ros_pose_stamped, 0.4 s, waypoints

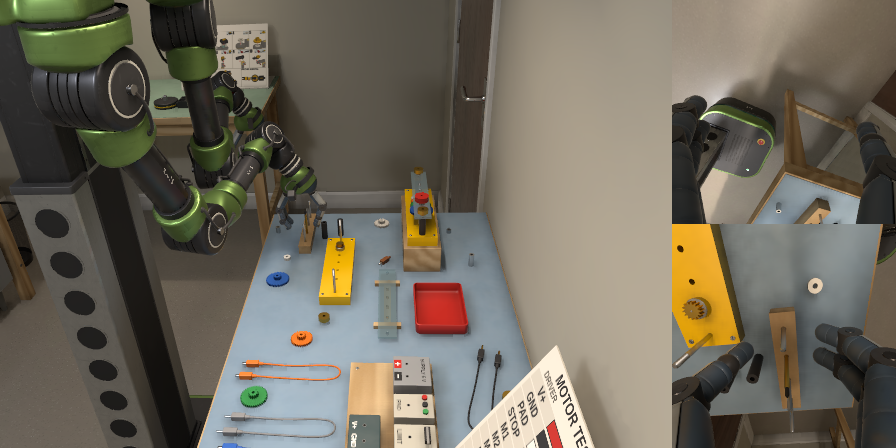R 277 280 89, 0 0 -100, -100 0 0, 53, tips 0 -36 146, 12 35 147, -12 33 147. L 80 642 115, -1 -1 -100, 94 33 -1, 126, tips 0 75 145, 12 -74 147, -12 -74 147. Base. Camera 499 -1005 851, -9 85 -51, 100 7 -5
right_pose: {position: {x: 0.2769, y: 0.2799, z: 0.0894}, orientation: {x: 0.707, y: -0.708, z: 0.003, w: 0.000}}
right_gripper: {position: 0.0532}
right_thumb: {thumb_x: 0.0000, thumb_y: -0.0360, thumb_z: 0.1461}
right_index: {index_x: 0.0115, index_y: 0.0353, index_z: 0.1472}
right_middle: {middle_x: -0.0115, middle_y: 0.0333, middle_z: 0.1470}
left_pose: {position: {x: 0.0801, y: 0.6417, z: 0.1149}, orientation: {x: -0.577, y: -0.817, z: 0.004, w: 0.001}}
left_gripper: {position: 0.1261}
left_thumb: {thumb_x: 0.0000, thumb_y: 0.0752, thumb_z: 0.1454}
left_index: {index_x: 0.0115, index_y: -0.0741, index_z: 0.1465}
left_middle: {middle_x: -0.0115, middle_y: -0.0741, middle_z: 0.1465}
base: {forward: 0.0000, left: 0.0000, turn_left: 0.000}

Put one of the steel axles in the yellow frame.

right_pose: {position: {x: 0.2760, y: 0.2793, z: 0.0771}, orientation: {x: 0.707, y: -0.708, z: 0.003, w: 0.000}}
right_gripper: {position: 0.0277}
right_thumb: {thumb_x: 0.0000, thumb_y: -0.0246, thumb_z: 0.1450}
right_index: {index_x: 0.0115, index_y: 0.0250, index_z: 0.1461}
right_middle: {middle_x: -0.0115, middle_y: 0.0233, middle_z: 0.1459}
left_pose: {position: {x: 0.0801, y: 0.6418, z: 0.1149}, orientation: {x: -0.577, y: -0.817, z: 0.003, w: 0.001}}
